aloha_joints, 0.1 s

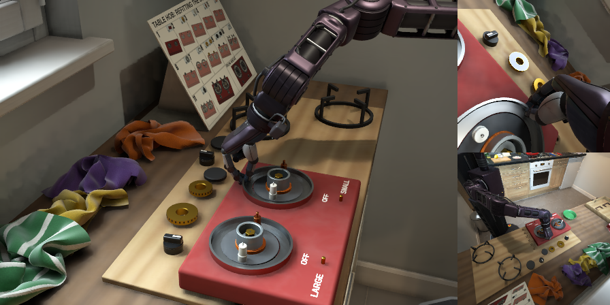R joints 96 20 -116 64 78 -65 78, 640 -130 70, -17 4 -99, 87 -46 -17, 0, tips 13 34 104, 19 45 105, 4 43 105, -9 36 47, -18 35 43. Torso joints 586. Base. Camera 892 656 586, -24 -84 -49, -96 27 0
[1.682, 0.345, -2.026, 1.113, 1.357, -1.143, 1.353, 0.00, 0.013, 0.034, 0.104, 0.019, 0.045, 0.105, 0.004, 0.043, 0.105, -0.009, 0.036, 0.047, -0.018, 0.035, 0.043, 0.586, 0.000, 0.000, 0.000]

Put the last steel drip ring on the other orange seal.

[1.682, 0.344, -2.027, 1.120, 1.355, -1.144, 1.361, 0.00, 0.014, 0.058, 0.092, 0.018, 0.034, 0.101, 0.004, 0.033, 0.099, -0.009, 0.035, 0.047, -0.018, 0.035, 0.043, 0.586, 0.000, 0.000, 0.000]
